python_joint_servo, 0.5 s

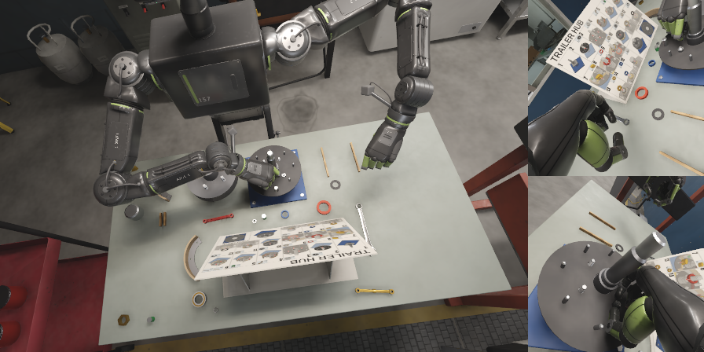R joints 67 22 -93 123 49 -58 30, 283 82 921, -2 2 -100, 23 97 1, 6, tips 17 32 107, 20 62 107, 6 43 69, -9 40 61, -22 40 55. L joints 54 111 -68 122 118 -42 -41, 318 403 1015, 1 1 -100, -76 65 0, 8, tips 18 -30 106, 18 -63 108, 7 -43 74, -10 -40 66, -22 -39 60. Torso joints 473. Base. Camera 646 126 1761, -41 -5 -91, 13 98 -11
right.servo_j([1.169, 0.380, -1.623, 2.155, 0.856, -1.012, 0.525])
right.gripper.move(0.006)
right.move_thumb(0.017, 0.032, 0.107)
right.move_index(0.020, 0.062, 0.107)
right.move_middle(0.006, 0.043, 0.069)
right.move_ring(-0.009, 0.040, 0.061)
right.move_little(-0.022, 0.040, 0.055)
left.servo_j([0.946, 1.932, -1.187, 2.129, 2.052, -0.735, -0.710])
left.gripper.move(0.008)
left.move_thumb(0.018, -0.030, 0.106)
left.move_index(0.018, -0.063, 0.108)
left.move_middle(0.007, -0.043, 0.074)
left.move_ring(-0.010, -0.040, 0.066)
left.move_little(-0.022, -0.039, 0.060)
torso.move(0.473)
base.move(0.000, 0.000, 0.000)

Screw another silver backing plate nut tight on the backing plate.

right.servo_j([1.193, 0.392, -1.633, 2.131, 0.941, -0.943, 0.404])
right.gripper.move(0.007)
right.move_thumb(0.017, 0.030, 0.106)
right.move_index(0.019, 0.063, 0.107)
right.move_middle(0.006, 0.043, 0.073)
right.move_ring(-0.009, 0.040, 0.064)
right.move_little(-0.021, 0.039, 0.058)
left.servo_j([0.946, 1.932, -1.188, 2.128, 2.053, -0.735, -0.711])
left.gripper.move(0.007)
left.move_thumb(0.018, -0.031, 0.106)
left.move_index(0.018, -0.063, 0.107)
left.move_little(-0.021, -0.039, 0.059)
